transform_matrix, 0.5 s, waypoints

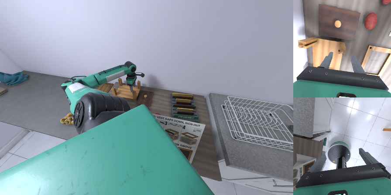R 429 -331 292, 0 0 -100, -34 -94 0, 110. L 334 680 154, 0 0 -100, -71 -70 0, 61. Base. Head 58 48. Camera 95 68 750, 35 57 -75, 85 -53 0
right matrix: 0.941 -0.337 -0.001 0.429 -0.337 -0.941 0.001 -0.331 -0.001 0.000 -1.000 0.292; gripper: 0.110
left matrix: 0.699 -0.715 0.000 0.334 -0.715 -0.699 -0.003 0.680 0.002 0.002 -1.000 0.154; gripper: 0.061
base: 0.000 0.000 0.000
head: 1.012 0.839

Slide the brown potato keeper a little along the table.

left matrix: 0.699 -0.715 0.003 0.337 -0.715 -0.699 0.003 0.679 0.000 -0.004 -1.000 0.089
head: 1.011 0.839
